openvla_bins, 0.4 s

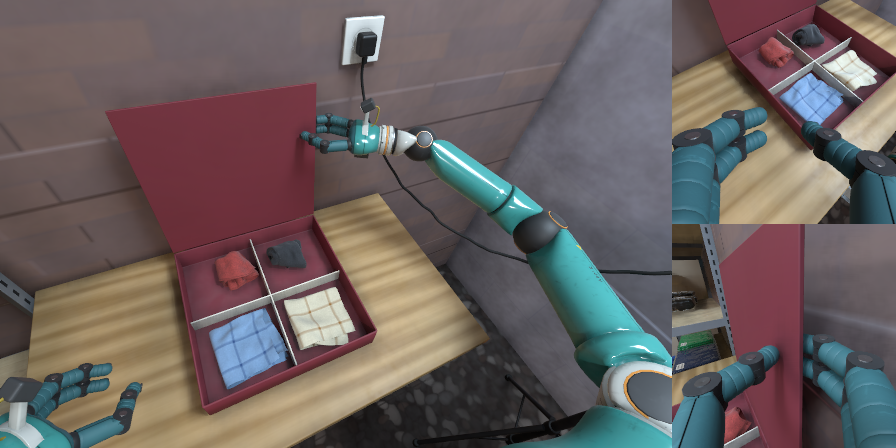R -58 -190 681, -100 -10 0, 7 -73 67, 9, tips 0 -13 144, 12 13 145, -12 13 145. L -292 213 429, 16 -9 98, 95 27 -13, 30, tips 0 24 146, 12 -23 147, -12 -23 147. Base. Camera 1447, 8 -65 -75

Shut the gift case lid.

140 144 117 152 108 119 5 128 126 130 128 129 129 128 129 129 128 128 128 128 128 128 61 128 128 128 128 128 128 128 128 128 128 128 128
